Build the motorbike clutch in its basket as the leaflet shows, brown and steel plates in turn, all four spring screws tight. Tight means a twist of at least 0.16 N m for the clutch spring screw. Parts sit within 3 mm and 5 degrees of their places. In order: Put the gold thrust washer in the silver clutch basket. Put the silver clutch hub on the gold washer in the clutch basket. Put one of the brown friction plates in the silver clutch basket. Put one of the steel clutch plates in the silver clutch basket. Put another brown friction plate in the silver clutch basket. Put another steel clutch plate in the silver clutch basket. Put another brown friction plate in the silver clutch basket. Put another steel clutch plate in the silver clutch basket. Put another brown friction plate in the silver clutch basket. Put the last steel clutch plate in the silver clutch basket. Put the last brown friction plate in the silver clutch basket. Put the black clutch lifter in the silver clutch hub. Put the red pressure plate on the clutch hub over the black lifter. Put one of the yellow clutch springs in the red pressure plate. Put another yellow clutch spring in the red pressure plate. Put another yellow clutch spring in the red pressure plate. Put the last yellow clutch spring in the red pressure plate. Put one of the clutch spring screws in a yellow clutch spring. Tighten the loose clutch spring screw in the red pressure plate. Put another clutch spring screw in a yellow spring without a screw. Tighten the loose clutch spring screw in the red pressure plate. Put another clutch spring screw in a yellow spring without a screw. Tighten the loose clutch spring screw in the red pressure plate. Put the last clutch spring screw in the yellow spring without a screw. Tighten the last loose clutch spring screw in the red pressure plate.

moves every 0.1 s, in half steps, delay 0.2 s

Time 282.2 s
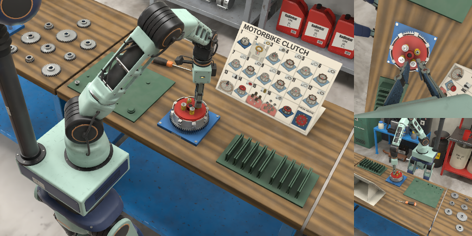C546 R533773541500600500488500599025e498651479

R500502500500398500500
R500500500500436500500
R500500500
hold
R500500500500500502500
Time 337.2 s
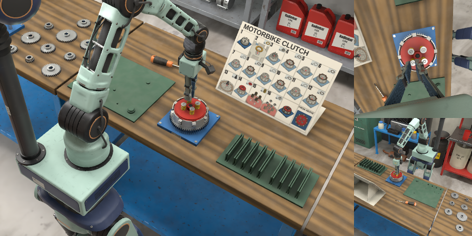C546 R525771547500600500453500412016e473646502

hold
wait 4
R500502500
hold
hold
hold
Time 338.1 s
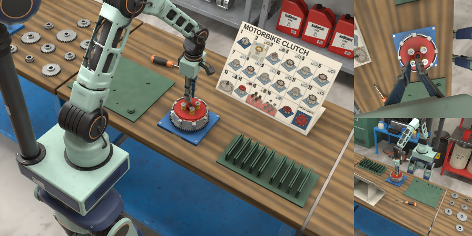C546 R525772547500600500453500412016e473646503

R500502500500500500492
R500508500500500500492
R500514500500500500486
hold
R500518498
R500524498
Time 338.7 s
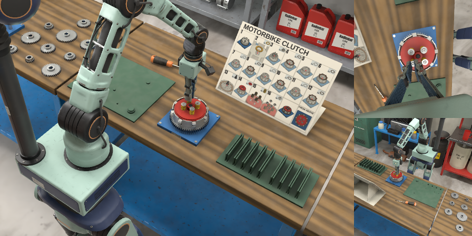C546 R525772547500600501453501412010e473646503

R500530498
R500536498
R500540498
R500542498
R500544498
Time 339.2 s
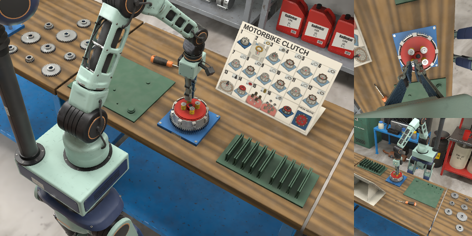C546 R525772547501600501453501412009e474647503

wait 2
R499546496
R499546496498506502500
R499546496498518502500
R499546496496534503500
R499546496496546503500
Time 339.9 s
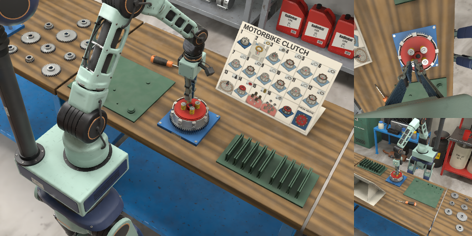C546 R525772547501600501450502413009e474647503

R499546496498556502500
R498546498498562500500
R498546498498562500500
R498546498498558502500
R498546500498550502500
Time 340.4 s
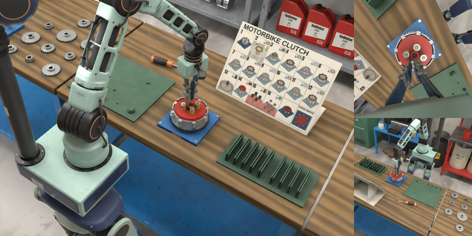C546 R525772547501600501416501445009e471647506

R498546500496540501500
R500546500496530501500
R500548500498522502500
R500546500498516502500
R500546500498512500500
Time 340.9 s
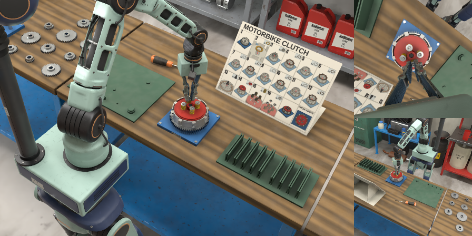C546 R525772547501600501402501479009e468648509

R500546502498510500500
R500548502498510500500
R500546502498508500500
R500546502498508500500
hold
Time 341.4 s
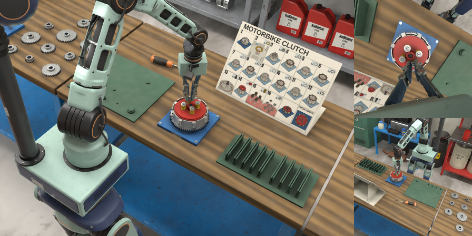C546 R525772547501600501401501489009e468648509

R500546502498504502500
hold
hold
R500546502498508500500
R500546502498512500500
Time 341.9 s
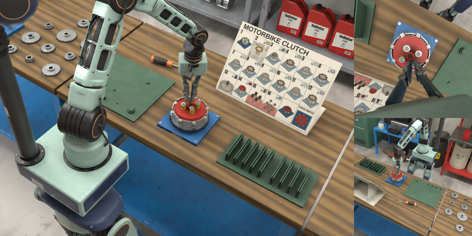C546 R525772547500600501400500491009e468648510

R500546502498514500500
R500546502498514500500
R500546502498514500500
R502546500498512500500
R502546500498510502500
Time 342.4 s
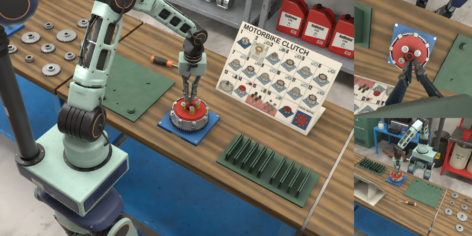C546 R525772547501600501400501501009e467649510

R502546500498508502500
R502546500498508500500
R502546500498508500500
hold
hold
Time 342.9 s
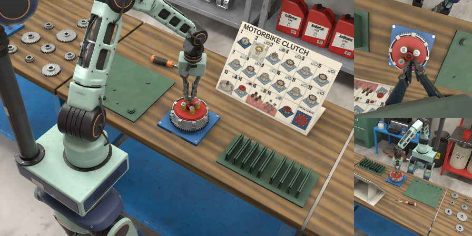C546 R525772547501600501400500509009e466649511

R502534500498502500515
R502524500498502500505
R502512500
R500502500
R500498502
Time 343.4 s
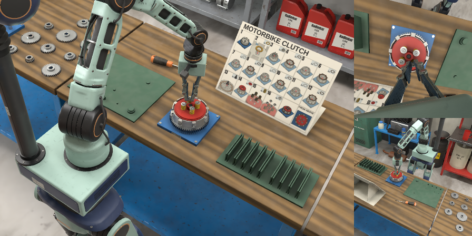C546 R525772547500600500401500510014e466649510

R500496502
hold
R502498500
hold
hold
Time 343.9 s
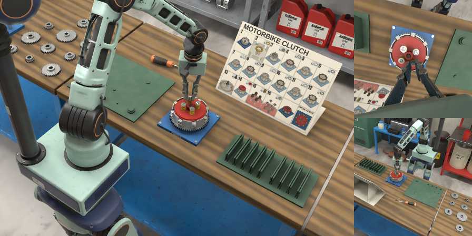C546 R525771547500600500401500511014e465648510

hold
hold
hold
R498504500
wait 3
R500500500500500500510
hold
hold
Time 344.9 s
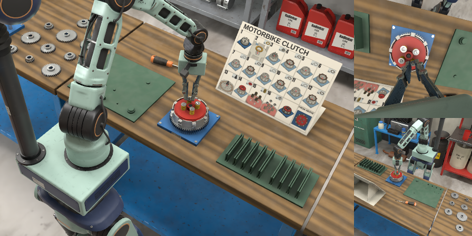C546 R525772547500600500401500511014e465648510

hold
hold
hold
R500504500500484500500
R500506500500470500500
R502506500500464500500
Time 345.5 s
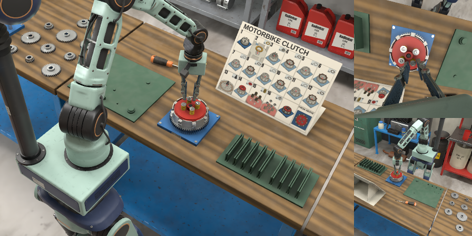C546 R525772547500600500401500511024e465648510

R500506500500466500500
R500504500500480500500
R500502500500492500500
hold
hold
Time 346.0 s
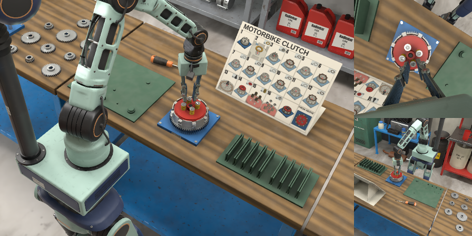C546 R525773547500600500401500484024e467648509

R500500500500502500476
hold
hold
hold
hold
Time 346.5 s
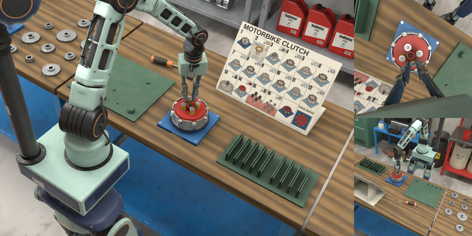C546 R525773547500600500401500484020e467648509

hold
hold
R500500500500504500500
R500500500500508500500
R500500500500520500500
R500500500500534500500
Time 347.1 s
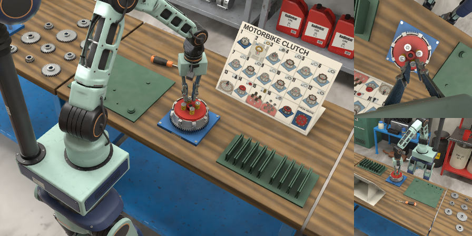C546 R525773547500600500401500486019e467648509

R500500502500542500500
R500500500500544500500
R500500500500544500500
R500498500500540500500
R500498500500530500500
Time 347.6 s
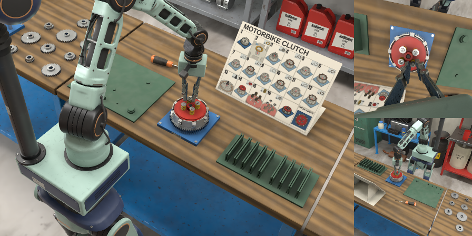C546 R525773547500600500402500518019e466649511

R502498500500524500500
R502498500500520500500
R502498500500518498500
R500498500500514498500
R500498498500510500500
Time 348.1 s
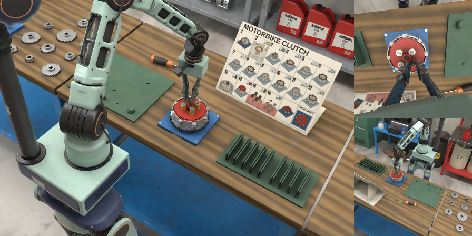C546 R525773547499600500409499542019e464650513

R500498498500510500500
R500498498500508500500
R500498500500508500500
R502498500500508500500
hold
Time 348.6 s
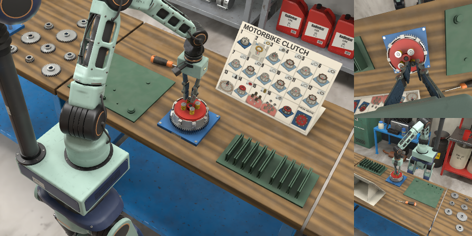C546 R525773547500600500413500550019e463650513

hold
R500498500500502500514
R500498500500502500507
hold
hold
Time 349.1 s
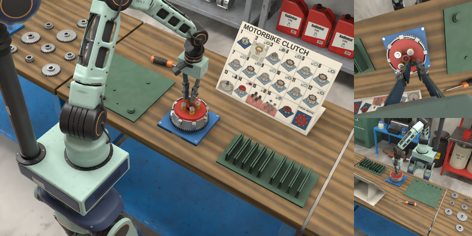C546 R525773547500600500415499552021e463650514

hold
hold
R500472498500498500500
R499444496500490500500
R495428487500462500500
R493426473500430500500
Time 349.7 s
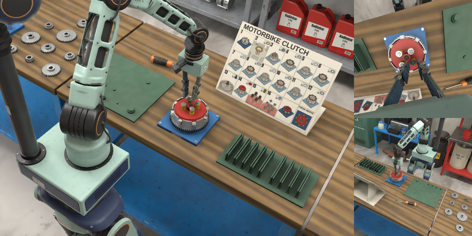C546 R525767547500600501413500549026e462647510

R490432455500414500500
R486442446498414500500
R489452451498430500500
R491466463498452502500
R496480478498472502500
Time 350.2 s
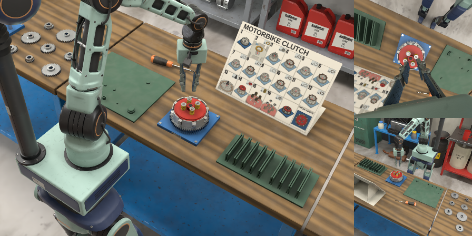C546 R522751536501600501401501486026e459639494

R498492490498488500500
R498498498500496500500
R498500500
hold
hold
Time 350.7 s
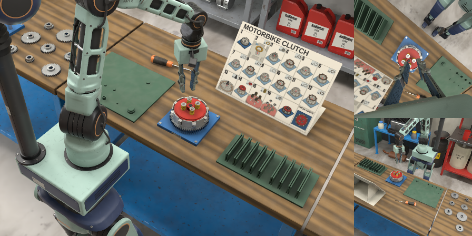C546 R521747532500600501405500468026e458636487

hold
hold
hold
hold
hold
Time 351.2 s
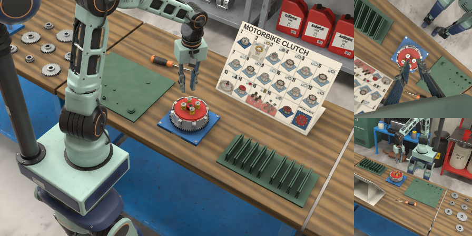C546 R521747532500600500405500468026e458636487

hold
hold
hold
hold
hold
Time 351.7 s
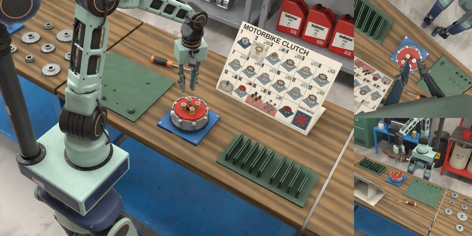C546 R521747532500600500405500468026e458636487

done
